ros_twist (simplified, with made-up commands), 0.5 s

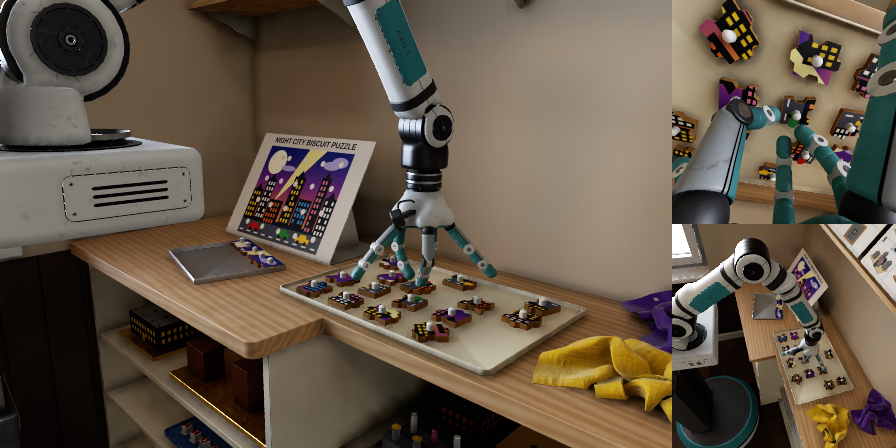R 583 -35 70, -1 1 -100, 55 83 0, 24, tips 0 -20 147, 112 -36 129, 12 16 147, -12 16 147, -113 -37 129. Base. Camera -81 -649 371, 60 77 -23, 79 -62 0

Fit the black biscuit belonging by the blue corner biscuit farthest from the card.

twist: {linear: {x: 0.022, y: -0.115, z: -0.033}, angular: {x: -0.01, y: 0.00, z: -0.04}}
gripper: {position: 0.025}
thumb: {thumb_x: 0.000, thumb_y: 0.000, thumb_z: 0.000}
index: {index_x: 0.000, index_y: 0.000, index_z: 0.000}
middle: {middle_x: 0.000, middle_y: 0.000, middle_z: 0.000}
ring: {ring_x: 0.000, ring_y: 0.000, ring_z: 0.000}
little: {little_x: 0.000, little_y: 0.000, little_z: 0.000}
cmd_vel: {linear: {x: 0.000, y: 0.000}, angular: {z: 0.000}}
